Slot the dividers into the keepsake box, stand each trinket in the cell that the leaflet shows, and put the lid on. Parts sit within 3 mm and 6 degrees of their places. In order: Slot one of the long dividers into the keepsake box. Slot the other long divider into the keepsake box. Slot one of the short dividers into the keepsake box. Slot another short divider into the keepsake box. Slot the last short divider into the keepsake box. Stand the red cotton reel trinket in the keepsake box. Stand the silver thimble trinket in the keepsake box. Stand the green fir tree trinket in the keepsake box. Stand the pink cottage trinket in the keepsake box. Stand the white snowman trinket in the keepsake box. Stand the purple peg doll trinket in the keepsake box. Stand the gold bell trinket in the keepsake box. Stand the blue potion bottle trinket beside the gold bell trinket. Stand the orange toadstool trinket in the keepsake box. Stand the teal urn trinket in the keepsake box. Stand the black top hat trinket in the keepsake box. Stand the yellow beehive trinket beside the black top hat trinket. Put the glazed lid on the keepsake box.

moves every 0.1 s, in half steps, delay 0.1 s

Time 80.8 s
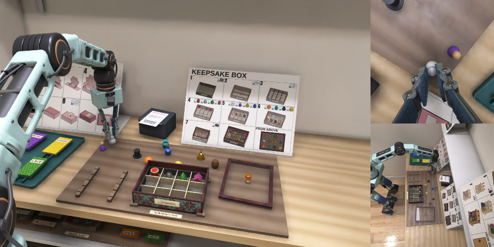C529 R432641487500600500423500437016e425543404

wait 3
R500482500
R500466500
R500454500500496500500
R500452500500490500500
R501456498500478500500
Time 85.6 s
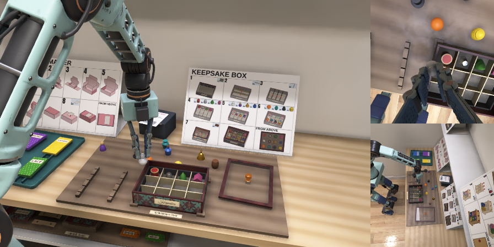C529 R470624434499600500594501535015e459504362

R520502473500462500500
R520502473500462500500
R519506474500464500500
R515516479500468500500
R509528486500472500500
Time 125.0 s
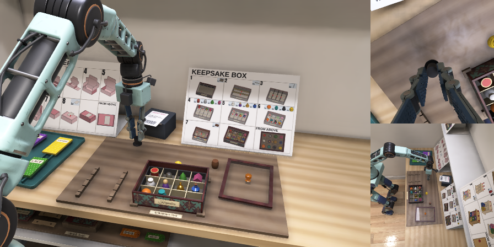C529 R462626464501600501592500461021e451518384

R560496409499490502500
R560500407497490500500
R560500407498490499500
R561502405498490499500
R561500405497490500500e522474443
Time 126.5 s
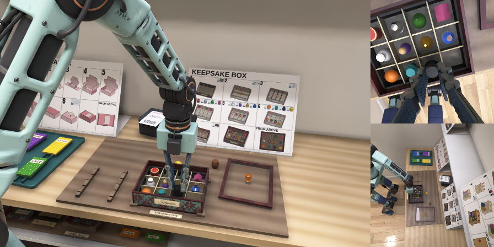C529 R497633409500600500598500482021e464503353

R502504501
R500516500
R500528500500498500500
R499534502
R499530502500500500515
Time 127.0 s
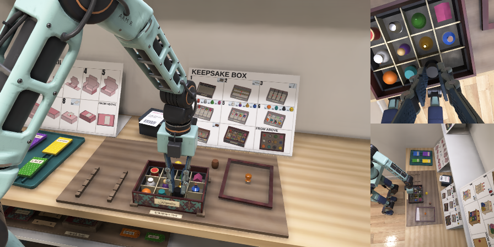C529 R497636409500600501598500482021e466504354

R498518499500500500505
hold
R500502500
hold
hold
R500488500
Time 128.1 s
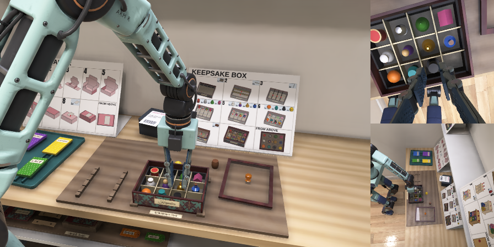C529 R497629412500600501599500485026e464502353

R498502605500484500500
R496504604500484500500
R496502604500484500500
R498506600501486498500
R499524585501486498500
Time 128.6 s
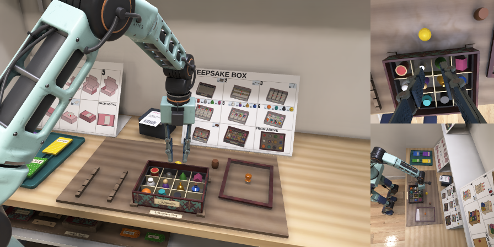C529 R496627438499600500600501500031e468513368

R499540567501488498500
R500548537
R499540510
R501522498503500500500
hold
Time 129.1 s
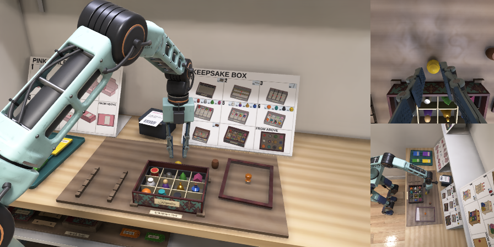C529 R496636453500600500600500508031e470526380

hold
hold
R500500500
R500502500
R500510500e508508499
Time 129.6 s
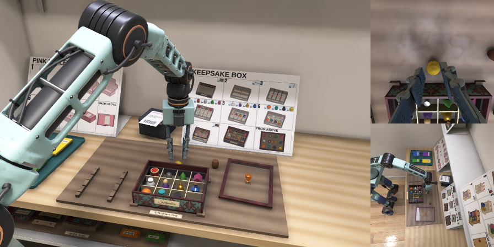C529 R496637453499600501600500508031e470526379

R500520500
R503526500
R500524500
R500514500
hold
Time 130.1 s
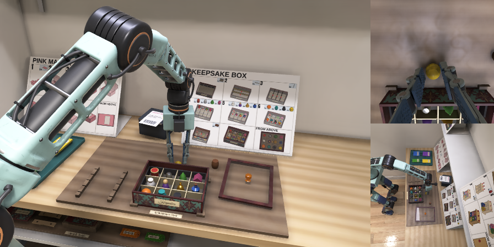C529 R496643453499600500600501508031e472528380

hold
R500500500500498500484
hold
R500500500500500500500
hold
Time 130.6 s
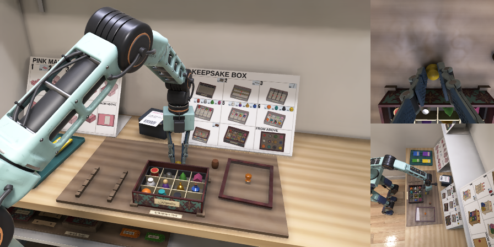C529 R496643453499600500600501508022e472529380

hold
hold
R500482500500500500504
R501462498
R503436497500494500500
R503424490500486500500
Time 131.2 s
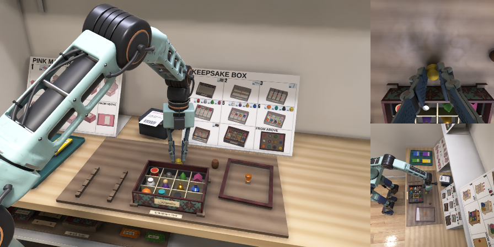C529 R496639453500600501600500508021e471526379

R512438458500478500500
R521464421499472502500
R525486401499470502500
R525496396499470502500
R523502394499468502500
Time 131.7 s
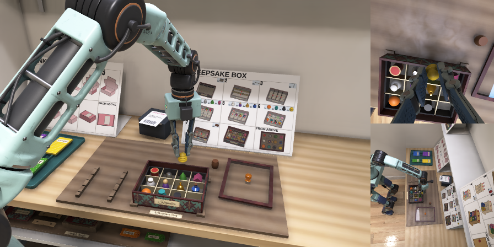C529 R500626438500600501596500529021e471514365

R526502394497468500500
R525508401497470500500
R521514413500474500500
R513528443500484500500
R506536477
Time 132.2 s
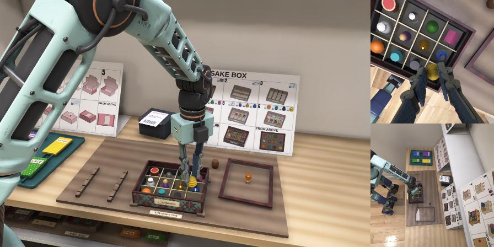C529 R507628411499600501584500554021e472506348

R503528497
hold
hold
hold
R500514500500498500500
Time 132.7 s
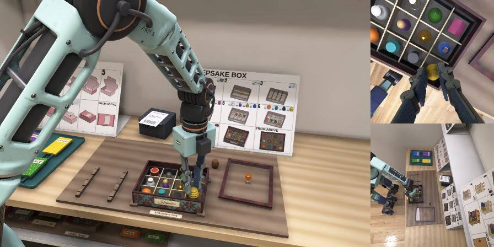C529 R507633408499600500583500556021e474507348

R500528500
R500532500500498500500
R499526502500500500514
R499514502500500500505
R500504500
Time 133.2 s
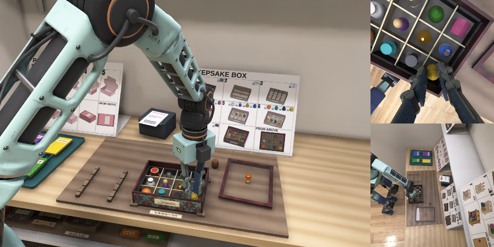C529 R507639409499600500582500557022e476509351

hold
hold
hold
R500482500
R504464501
R521444510500508500500
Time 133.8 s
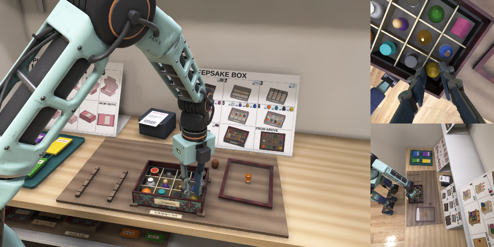C529 R507638409499600500582501557027e476509350

R539440522500516500505
R566460537500520500500e524522512
R585490548500524500500e547550531
R598506554499526502500
R597504555500526500500
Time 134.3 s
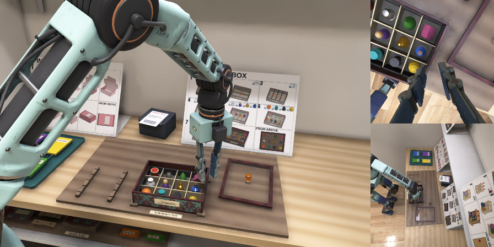C529 R521627416499600500589500545027e479512352

R598502554501526498500
R601504551501524498500
R594514547501522498500
R580526541500522497500
R548538527
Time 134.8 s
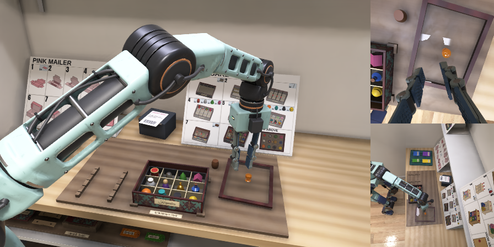C529 R547628429498600500597502523032e491536366

R519542511501504496500
R506528502
R503510500501500498500
R500502500
hold
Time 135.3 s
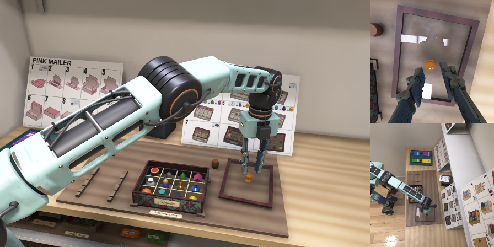C529 R554636433499600500598501517032e494547371

hold
hold
R497502503
R493508505
R493518505
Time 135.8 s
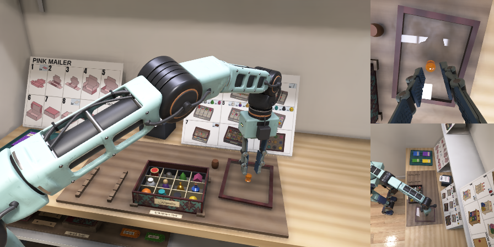C529 R553636433499600500598501518032e494547371

R499524502
R500526500
R500522500
R500514500
hold
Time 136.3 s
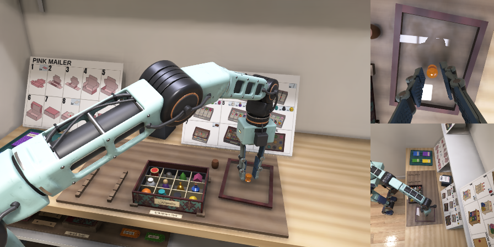C529 R553642434499600500598501518032e494549371

hold
R500498500500500500478
hold
hold
hold
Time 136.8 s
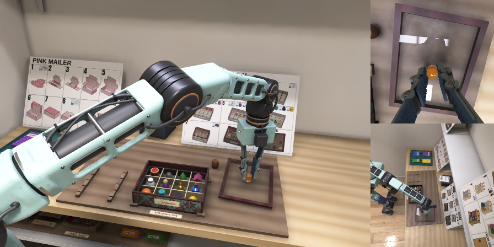C529 R553642434499600500598501518019e494550371

hold
hold
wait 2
R500484500
R500464500
R502440501
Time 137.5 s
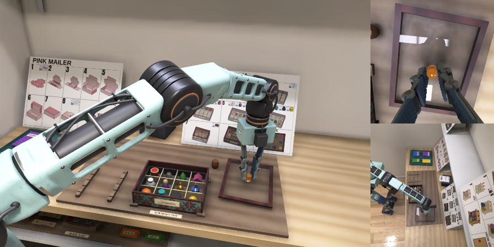C529 R553641434499600500598501518019e494549371

R500428500500498500500
R496432499500486500500
R490446497500472500500
R475466495500466500500
R461480494500464500500
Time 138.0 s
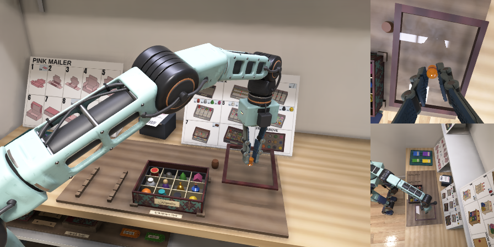C529 R552625433500600500596500528019e492542370

R451490490500462500500
R448496490499462502500
R449500489499462502500
R449500489499462502500
R449498489500464500500e492466472
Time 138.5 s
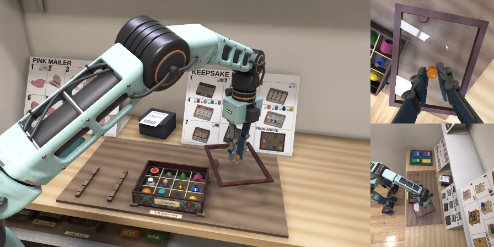C529 R539623431500600500580500560019e488529363

R448498490502462501500e492470475
R451500490500462503500e490472478
R451500490499462502500e489476483
R449498489500462500500
R448498490500462500500
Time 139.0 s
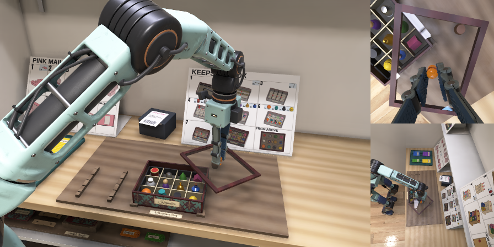C529 R526623428500600500554500584019e485520357

R449498489499464502500
R451500490499464502500
R451498490500462500500
R451498490500462500500
R450500492499462502500
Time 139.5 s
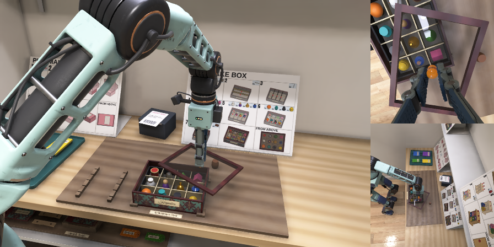C529 R512623426500600500521500598019e480514353

R451500490499462502500
R449498489500464500500
R449498489500464500500
R455502491499468502500
R462508492499474502500
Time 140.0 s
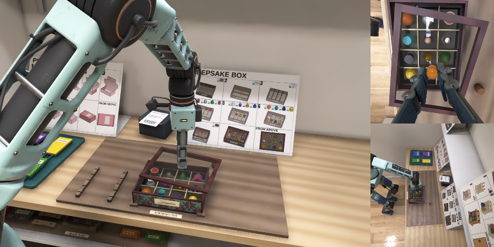C529 R498622423500600500486500599019e476509349

R478506495502486501500
hold
R500498500499500502500
hold
hold
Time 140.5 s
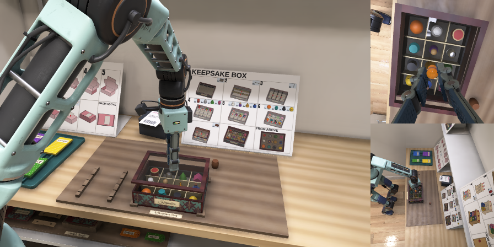C529 R493624422499600500474500597019e476508348

R500502497
R500508497
R501514498
R500518500500498500500
R498520499
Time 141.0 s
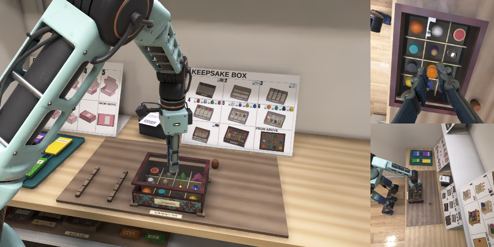C529 R493625421499600499474501597019e476509349

R498522499
R500520500
R502516501
hold
R500502500
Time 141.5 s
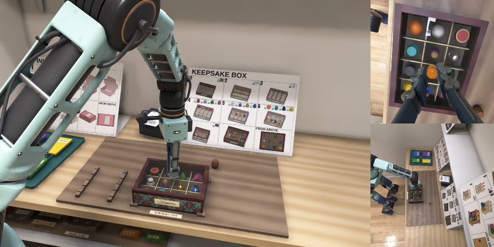C529 R493631421499600499473500596019e478511351

hold
hold
R500502500500500500514
R500502500500500500511
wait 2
R500490500
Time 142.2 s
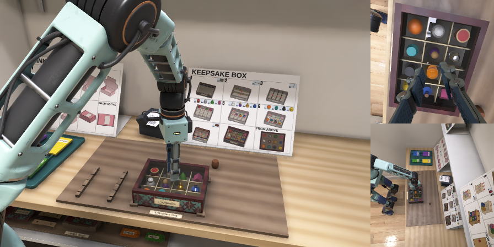C529 R493631421499600499473500596030e478511351

R500474500
R497450495500500500530
R492428488
R482424472
R470436452
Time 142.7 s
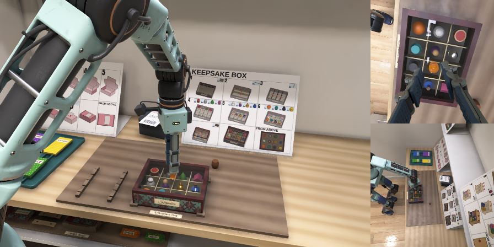C529 R492621420499600500473500596040e474506347

R465456445
R470474454
R482488472
R493496489
hold
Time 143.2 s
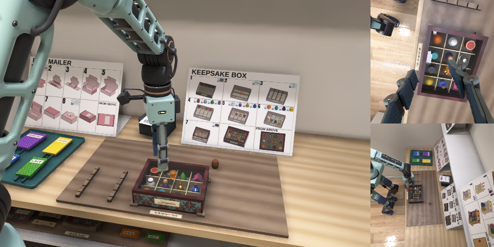C529 R485610409500600500473500596060e461496336

hold
R500500500
hold
R498500499
hold
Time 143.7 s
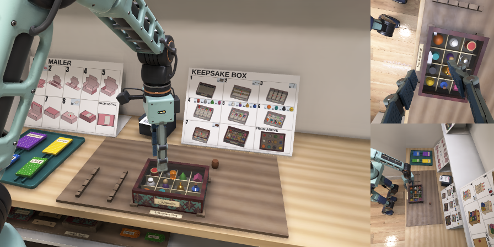C529 R485610409499600499473500596060e462496336

hold
hold
hold
hold
hold
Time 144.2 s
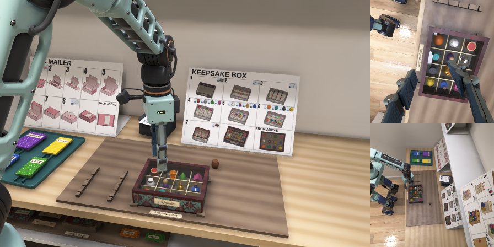C529 R484610409499600499473500596060e461496336

done
